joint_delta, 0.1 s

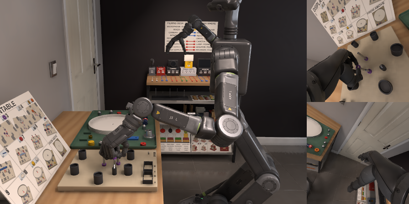R joints 80 87 -37 135 -88 95 -133, 305 -329 353, 0 0 -100, 100 0 0, 96, tips 15 -12 123, 21 106 124, 4 106 125, -13 107 122, -28 104 102. L joints -8 48 27 101 34 -75 26, 376 581 55, 0 0 -100, -82 -58 0, 4, tips 17 -33 106, 18 -59 107, 7 -45 64, -10 -42 58, -22 -41 52. Torso joints 360. Base. Camera 40 1368 524, 23 -93 -28, -97 -24 1

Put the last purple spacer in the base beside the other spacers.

L500497496497496505500496t500499499i501505497m500500500r500501500l500500500
